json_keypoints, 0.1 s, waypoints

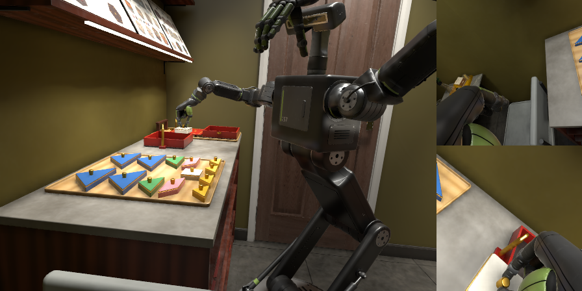R 345 -532 993, 0 0 -100, 87 -49 0, 1, tips 15 35 124, 16 58 125, 7 45 63, -10 42 56, -22 42 51. L 341 253 1276, 0 0 -100, -100 0 0, 96, tips 15 12 123, 21 -106 124, 4 -106 125, -13 -107 122, -28 -104 102. Base. Camera 705 789 1196, -38 -90 -22, -93 38 4
{"right": {"points": [344.4, -532.1, 1112.9, 335.7, -526.6, 992.9, 354.4, -537.0, 992.9], "thumb": [14.9, 34.8, 123.9], "index": [15.9, 57.6, 124.9], "middle": [6.6, 44.9, 62.8], "ring": [-10.1, 42.3, 56.0], "little": [-21.9, 41.8, 51.0]}, "left": {"points": [341.0, 253.5, 1395.9, 283.0, 253.3, 1275.9, 399.0, 253.4, 1276.0], "thumb": [15.0, 12.0, 123.1], "index": [21.1, -105.7, 124.2], "middle": [4.0, -106.2, 125.3], "ring": [-12.6, -106.9, 121.5], "little": [-28.2, -104.4, 102.2]}, "base": [0.0, 0.0, 0.000]}

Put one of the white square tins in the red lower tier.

{"right": {"points": [338.7, -568.9, 1113.3, 331.1, -562.8, 993.2, 347.0, -575.4, 993.3], "thumb": [16.5, 48.3, 119.5], "index": [17.9, 45.7, 120.3], "middle": [6.6, 44.3, 63.5], "ring": [-10.7, 42.9, 56.0], "little": [-21.4, 41.0, 51.7]}, "left": {"points": [342.0, 253.8, 1395.8, 284.0, 253.6, 1275.9, 400.0, 253.7, 1275.8]}, "base": [0.5, 0.1, 0.001]}
